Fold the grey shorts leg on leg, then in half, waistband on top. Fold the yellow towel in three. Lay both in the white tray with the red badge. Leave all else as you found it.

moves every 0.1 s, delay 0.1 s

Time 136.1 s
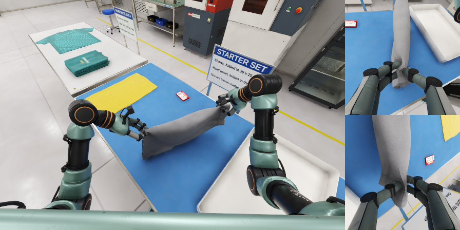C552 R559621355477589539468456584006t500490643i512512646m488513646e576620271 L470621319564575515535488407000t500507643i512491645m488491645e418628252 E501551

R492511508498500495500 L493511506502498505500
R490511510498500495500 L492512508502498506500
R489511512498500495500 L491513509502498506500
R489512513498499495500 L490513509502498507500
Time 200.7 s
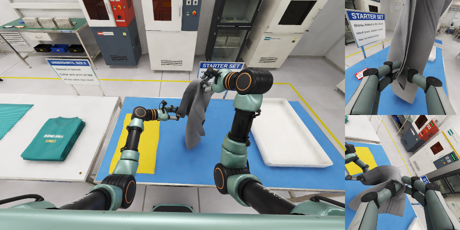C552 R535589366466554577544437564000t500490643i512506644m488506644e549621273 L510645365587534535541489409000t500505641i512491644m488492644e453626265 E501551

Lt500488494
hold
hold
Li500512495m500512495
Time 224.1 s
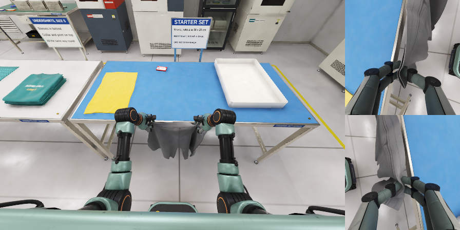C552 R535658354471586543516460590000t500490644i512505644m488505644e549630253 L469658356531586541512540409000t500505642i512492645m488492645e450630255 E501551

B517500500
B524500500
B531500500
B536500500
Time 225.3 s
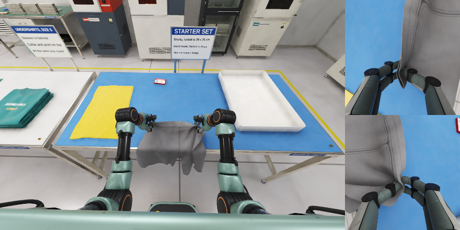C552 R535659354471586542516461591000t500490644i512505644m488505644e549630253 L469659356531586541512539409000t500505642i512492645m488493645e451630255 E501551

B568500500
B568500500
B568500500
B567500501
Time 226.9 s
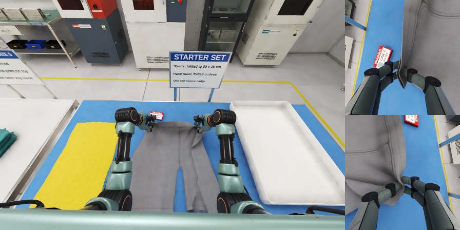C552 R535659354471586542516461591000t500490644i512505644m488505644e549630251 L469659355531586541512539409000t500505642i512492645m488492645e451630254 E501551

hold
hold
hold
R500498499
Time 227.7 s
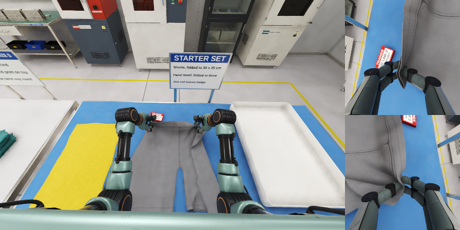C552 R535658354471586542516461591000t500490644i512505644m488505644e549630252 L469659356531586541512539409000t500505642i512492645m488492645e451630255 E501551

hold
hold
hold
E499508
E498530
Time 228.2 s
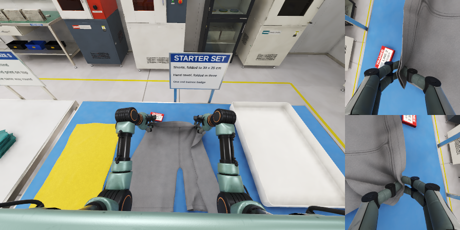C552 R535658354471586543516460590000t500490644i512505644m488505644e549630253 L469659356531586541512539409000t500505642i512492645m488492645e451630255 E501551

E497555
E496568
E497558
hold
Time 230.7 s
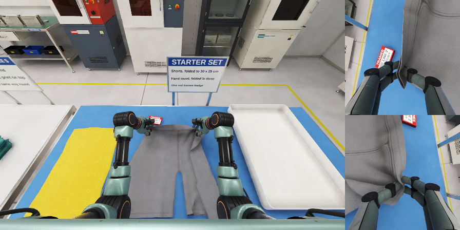C551 R533659355470586542514461591000t500490644i512505644m488505644e549630254 L467659355530586541513539409000t500505642i512492645m488492645e450630255 E500550

R500506504495498497500 L500503502498501500500
R500508504494498496500 L500504502498502500500
R500509505494497495500 L501504502497502500500
R499509505494497495500 L501505502497502499500
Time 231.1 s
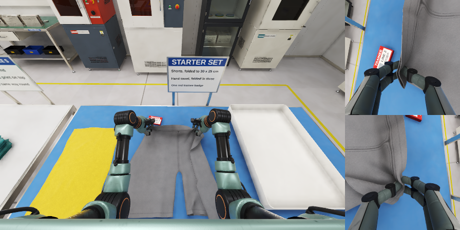C551 R533662356473590535510467594000t500490644i512505644m488505644e548629258 L467661356531587539511537408000t500505642i512492645m488492645e449630256 E500550

R499509504493498496500 L501505502497502499500
R500509504493498496500 L500505502497502500500
R500509504493498497500 L500505503497502500500
R500509504493499497500 L501505503497502500500
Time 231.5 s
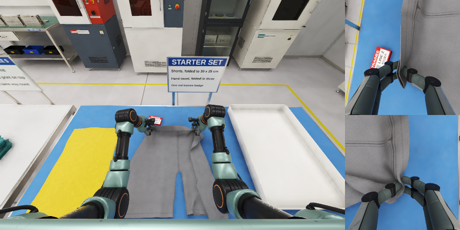C551 R533668358479595523504477597000t500490644i512505644m488505644e547625267 L468664357532589533508532406000t500505642i512492645m488492645e448628261 E500550

R500509504494499497500 L501505502497502500500
R500507502495499498500 L500505502498502500500
R500506501495500499500 L500504502498502500500
R500505501496500499500 L501504502498502500500
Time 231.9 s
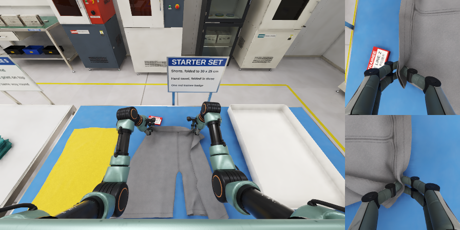C551 R533672360482597514502486599000t500490644i512505644m488505644e547622273 L468667359533590528505528404000t500505642i512492645m488492645e447627264 E500550

R500504501496500499500 L501503501498501499500
R500503501 L500502501499501499500
L500500500
hold
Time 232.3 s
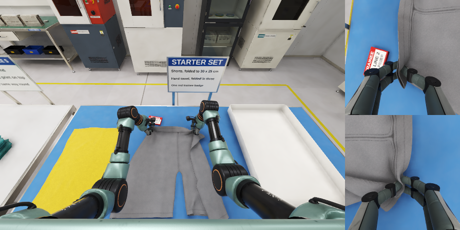C551 R533674361483598509502491600000t500490644i512505644m488505644e547620275 L468668359534590525504525403000t500505642i512492645m488492645e446627266 E500550

R501499498500500500500
hold
hold
hold
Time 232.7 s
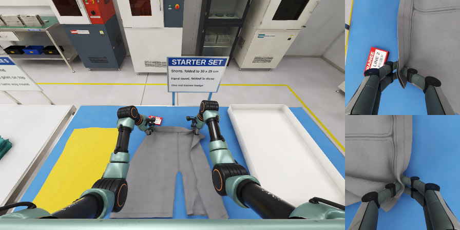C551 R533674360483598509502491600000t500490644i512505644m488505644e547620275 L468668360534590525504525403000t500505642i512492645m488492645e446627266 E500550

L500499500
L501499500
hold
hold
L500499499
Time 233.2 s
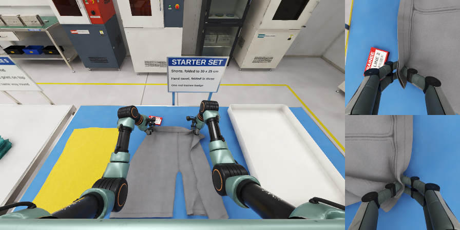C551 R533674360483598509502491600000t500490644i512505644m488505644e547620275 L468668360535590525504525403000t500505642i512492645m488492645e446626266 E500550

Rm500489495
R500499500t500515493i500493497m500492497
R500499502t500505498i500501501m500501500
R500499503t500495501i500509503m500509502
R500498503i500509503m500509503
R500498503t500489501i500514502m500514502
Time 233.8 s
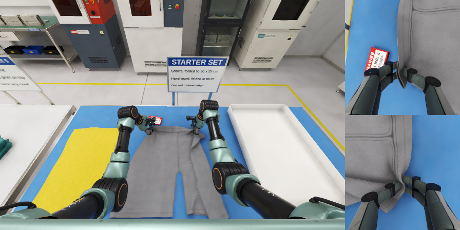C551 R533674362483598509502491600008t500487645i512512646m488512646e547620277 L468668360535590525504525403000t500505642i512492645m488492645e446626266 E500550

R500498502t500494501i500506501m500506501
R500499502t500491500i500509500m500509500
R500499502t500498500i500502500m500502500
R500498502t500492500i500509500m500508500
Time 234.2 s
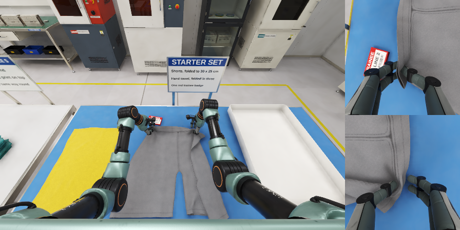C551 R533674363483598509502491600026t500478645i512521647m488521647e548619278 L468668360534590525504525403000t500505642i512492645m488492645e446626266 E500550

R500498502t500498500i500503500m500503500
R500498502t500491500i500510500m500510500
R500499502t500498500i500502500m500502500
R500499502t500490500i500509500m500509500
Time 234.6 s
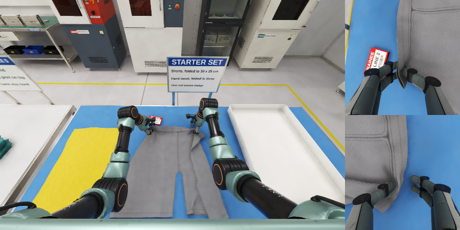C551 R533673365483598509502491600040t500471645i512528647m488528647e548618279 L468668360534590525504525403000t500505642i512492645m488492645e446626266 E500550

R500499502t500498500i500502500m500502500
R500498502t500490500i500510500m500510500
R500498502t500492500m500508500
hold
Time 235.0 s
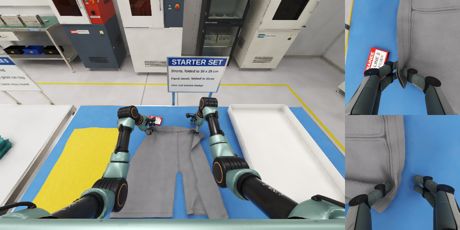C551 R533673366483598509502491600052t500465646i512534647m488534647e548617280 L468668360534590525504525403000t500505642i512492645m488492645e446626266 E500550

hold
hold
hold
R500496501
R500492502
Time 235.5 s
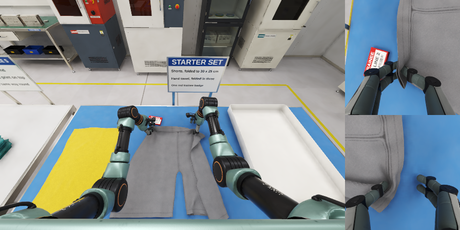C551 R533673366483598509502491600061t500460645i512538647m488538647e548616281 L468668360534590525504525403000t500505642i512492645m488492645e446626266 E500550

R501488502
R503486502
R505483501
R507480498500500501500
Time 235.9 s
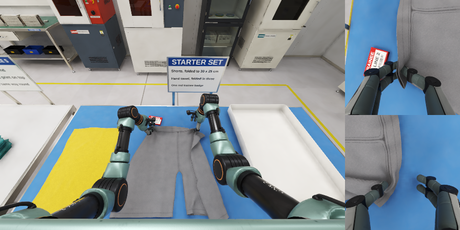C551 R534667367483598509502491600061t500460645i512538647m488538647e549615282 L468668360535590525504525403000t500505642i512492645m488492645e446626266 E500550

R510480495500500502500
R513480493500499503500
R513482492500499504500
R511485492500500504500
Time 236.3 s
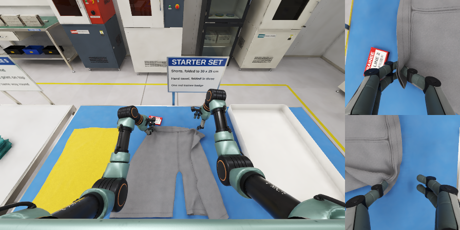C551 R538660366479597509501491600061t500460645i512538647m488538647e551616282 L468668360535590525504525403000t500505642i512492645m488492645e446626266 E500550

R507491494499500503500
hold
hold
hold
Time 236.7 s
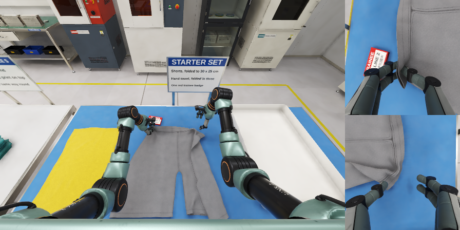C551 R541657364476597508501492600061t500460645i512538647m488538647e555617281 L468668360534590525504525403000t500505642i512492645m488492645e446626266 E500550

hold
hold
R501498499501500500500 L499500500498500501500
R503496499502499500500t500501500 L499502501496501501500
R504496498502498500500 L499503502494501500500
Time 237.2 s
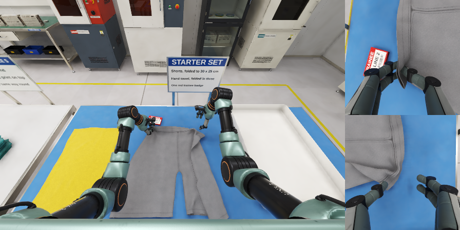C551 R541657364476597509501491600061t500460645i512538647m488538647e555617281 L468669360534591524504524403000t500505642i512492645m488492645e446626267 E500550

R504496498502498500500i500499500m500499500 L499504502494501500500
R504496498503498499500 L499503502494501500500
R505495498503498499500t500501500 L498502501495501500500
R506494497503498500500 L499500501t500491495i500509496m500509496
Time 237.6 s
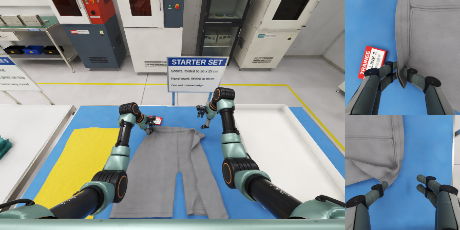C551 R542655364476596512498488599060t500461645i512538647m488538647e556618279 L468671361534593515502516401000t500505642i512492645m488492645e445623272 E500550

R506494497503498500500i500499500m500499500 L500499501t500502501i500500499m500500499
R506494498504497500500 L500498502t500511503i500493501m500492501
R506494498504497500500t500501500 L500498502t500512503
R507494498504497500500 L500499502t500517503i500488502m500487502
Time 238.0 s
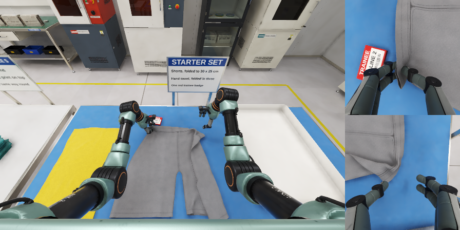C551 R545653363476596516494482598059t500461645i512537647m488537647e559620277 L467671362534593513501514401005t500510644i512489645m488489645e445622275 E500550

R507494497504497500500i500499500m500499500 L500499501t500507501i500495501m500495501
R507493497504497500500 L500498501t500509500i500491500m500491500
R508492497504497499500t500501500 L500498502t500502500i500496500m500497500
R508492498504497499500 L500498502t500508500i500491500m500491500
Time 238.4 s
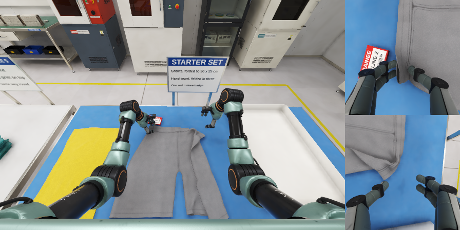C551 R548650363475595521490476597058t500462646i512537647m488537647e562621275 L468671363534593513501513401026t500523646i512479647m488479646e445621276 E500550

R508493498504496500500 L500498502t500503500i500496500m500496500
R508493497505496500500m500499500 L500499502t500509500i500491500m500491500
R508492497505497500500 L500499502t500503500i500497500m500497500
R508492497505497500500t500501500 L500499501t500509500i500491500m500491500
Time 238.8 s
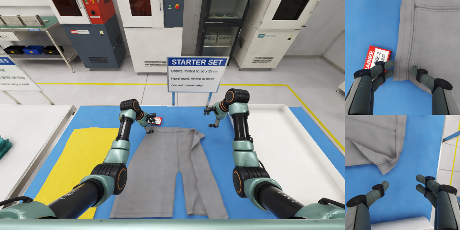C551 R552648362475593526485470594057t500463646i512537647m488537647e567623272 L468671364534593513501513401041t500529646i512472647m488472647e445620277 E500550

R509492498505496500500 L499498501i500493500m500493500
R509492498505496499500i500499500m500499500
R509492497505496499500
R509492497505496500500t500504499i500496499m500496499
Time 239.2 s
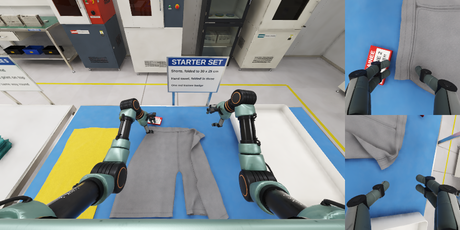C551 R556644362474591531479463591056t500463646i512536647m488536647e572623270 L467670365534593513501513401054t500536646i512465647m488465647e444620278 E500550

R509492497505497500500t500501500i500499500m500499500
R508492497505497500500i500499500
R508492497504496500500 L500499500
R508492497505496500500 L500497501
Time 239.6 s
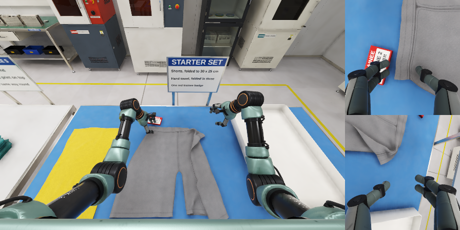C551 R559642361472589536475457587053t500465645i512535647m488534647e576623268 L467670365534593513501514401055t500537646i512464647m488465647e444620278 E500550

R508492498505496500500t500501500i500499500m500499500 L499494501
R509492497505496499500 L498491501
R509492497505497499500 L497489502
R508493497505497500500 L497487501
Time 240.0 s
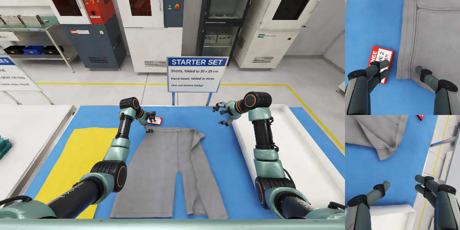C551 R563638360471586541469451581052t500465645i512534647m488534647e584622264 L467668366534593513501514401055t500537646i512464647m488464647e444619279 E500550

R507492498505496500500t500501500i500499500m500499500 L496485500
R507493498504496500500 L495482500
R508493497504497500500 L494478499502500500500
R507493497504497500500 L493475497504499500500
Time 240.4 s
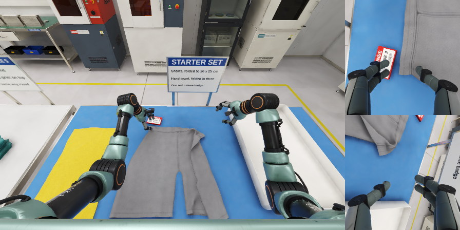C551 R567635360468584545465446576051t500466646i512533647m488534647e591621261 L465661367534593514501514401055t500537646i512464647m488464647e443619280 E500550

R507492497504497500500t500501500i500499500m500499500 L491473496506499500500
R506493497504497500500 L490471495507499500500
R506494498504497500500 L489468495509498500500
R506494498504497499500m500499500 L489467494510498500500
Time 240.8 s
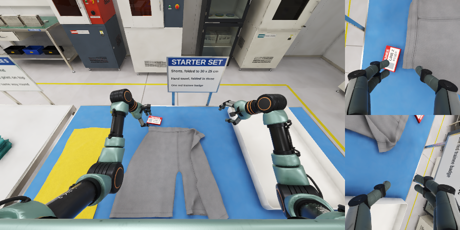C551 R570633359466581548462441571050t500466646i512533647m488533647e597619258 L461649366534591523503524403055t500537646i512464647m488464647e440622276 E500550

R506494498504498499500t500501500i500499500 L488467493511498499500
R505495498503498500500 L487467492512498499500
R504495498503498500500m500499500 L487466492512498500500
R504495498503498500500 L488468492511498500500
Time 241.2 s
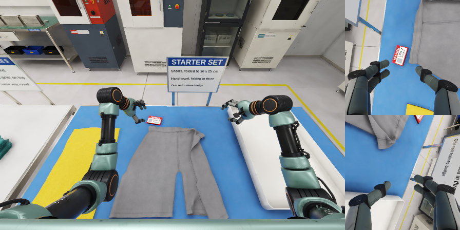C551 R572631359465579551459438567049t500467646i512532647m488533647e600617256 L457636364533586538506538408055t500537646i512464647m488464647e436624272 E500550

R504496498502498500500t500501500i500498500m500498500 L490471492511498499500
R504496498502498500500i500499500 L491475493510499499500
R503496499502499500500 L492479494508499500500
L495488496505499500500
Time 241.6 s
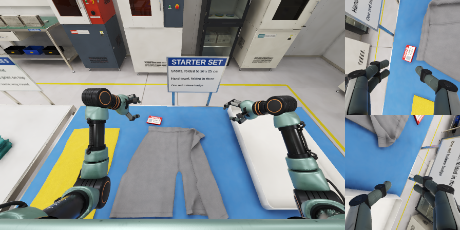C551 R574629359464577553457436563046t500468646i512531647m488531647e605615254 L452622361532578554509554416055t500537646i512464647m488464647e429626267 E500550

R500499499
hold
hold
B500501500
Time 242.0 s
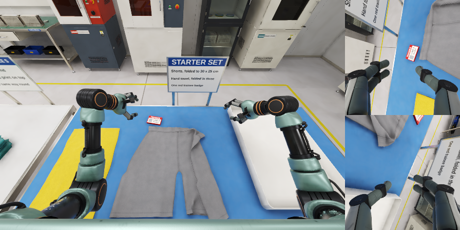C551 R575629359464576553457436563046t500468646i512531647m488531647e605615254 L451621361532576556510556418055t500537646i512464647m488464647e428626266 E500550

B497508500
B491522499
B485536499
B481545499
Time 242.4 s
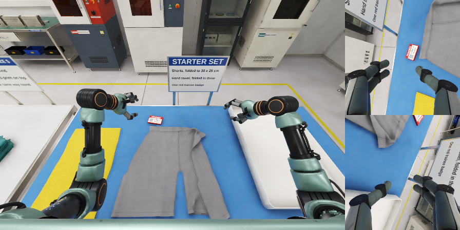C551 R573630358463576553457436563046t500468646i512531647m488531647e600615252 L450620360532577556509556418055t500537646i512464647m488464647e422626264 E500550

B479548499
L498499499 B480546498
B484537498
B491522499
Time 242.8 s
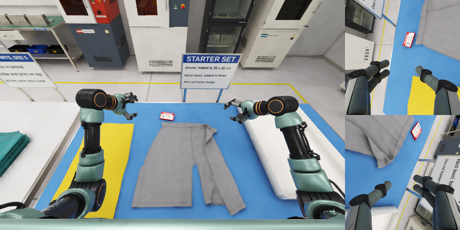C550 R575629359464577553457436563046t500468646i512531647m488531647e606615255 L452621361532576556510556418055t500537646i512464647m488464647e430626267 E500550

B497508500
hold
hold
hold
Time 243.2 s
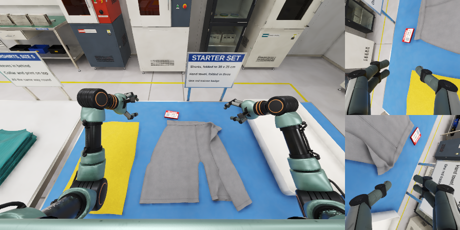C551 R575629359464577553457436563046t500468646i512531647m488531647e605615255 L452621361532576556510556418055t500537646i512464647m488464647e429626267 E500550

hold
hold
hold
hold
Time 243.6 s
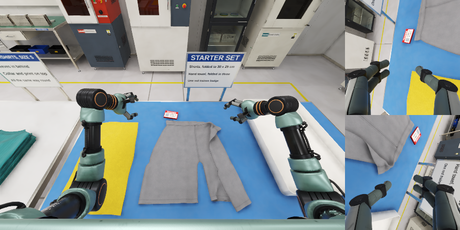C551 R575629359464576553457436563046t500468646i512531647m488531647e605615254 L452620361532576556510556418055t500537646i512464647m488464647e429626267 E500550

hold
hold
R499499498 L499500498
R499504498e499506501 L499504498e500505501
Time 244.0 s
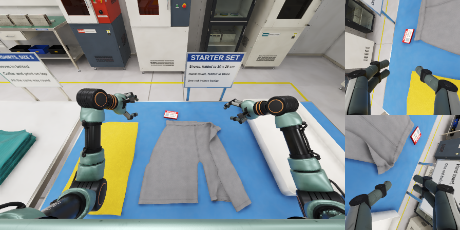C551 R574629359464576553457436563046t500468646i512531647m488531647e605615254 L451621361532576556510556418055t500537646i512464647m488464647e428626266 E500550

R499512499e499514502 L499512499e500513501
R500520499e498521501 L500520500e500519501
R500525500e498523500 L500525500e501522498
R500523499e498522500 L500523499e501521498
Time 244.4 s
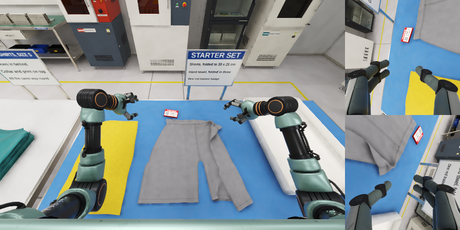C551 R575630359464577553457436563046t500468646i512531647m488531647e604616254 L451621361532576556510556418055t500537646i512464647m488464647e428627266 E500550

R499521498e498521500 L499521498e500521499
R499519498e499521501 L499519498e500521501
R500519499e499521502 L499519499e500520501
R500518500e499521502 L500519499e500520501
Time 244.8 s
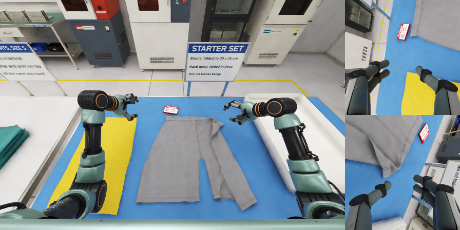C551 R574631359464576553457436563046t500468646i512531647m488531647e604616254 L451622361532576556510556418055t500537646i512464647m488464647e428628265 E500550

R500519499e499521502 L500520499e501521501
R499516499e500520502 L500516499e500520503
R499509499e501515503 L499509499e500514505
hold
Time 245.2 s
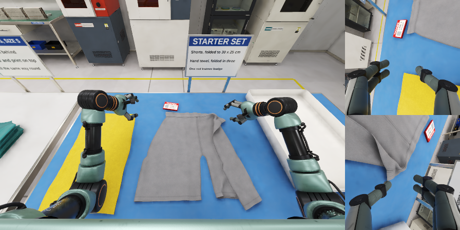C551 R575630359464576553457436563046t500468646i512531647m488531647e605615254 L451622361532576556510556418055t500537646i512464647m488464647e428626266 E500550

hold
hold
hold
hold
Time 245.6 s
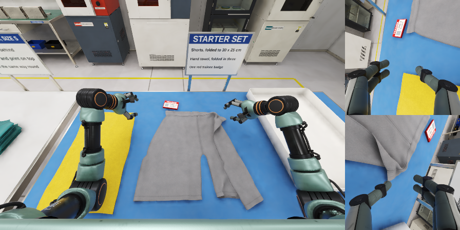C551 R574629359464576553457436563046t500468646i512531647m488531647e605615254 L451620361532576556510556418055t500537646i512464647m488464647e428626266 E500550

R499504499
R499509500
R499513500
R498515500
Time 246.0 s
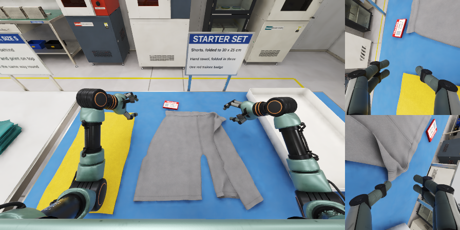C551 R574632359464576553457436563046t500468646i512531647m488531647e603616254 L451621361532576556510556418055t500537646i512464647m488464647e428626266 E500550

R498516500
R498518501
R498518501500499500500
R498516501
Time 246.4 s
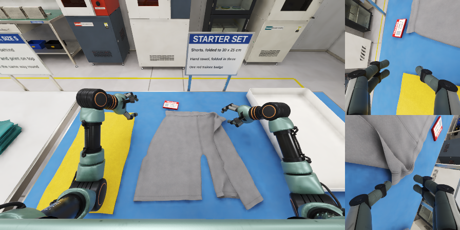C551 R574640360464576553457436563046t500468646i512531647m488531647e600619253 L451621361532576556510556418055t500537646i512464647m488464647e428626266 E500550

R498513500
R499510500
R499505499
hold
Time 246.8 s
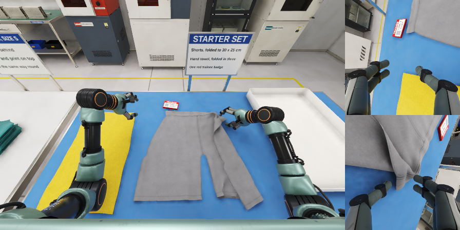C551 R573645360463577553456436563046t500468646i512531647m488531647e598620252 L451621361532576556510556418055t500537646i512464647m488464647e428626266 E500550

hold
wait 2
R498500501
R496500503
R495501504
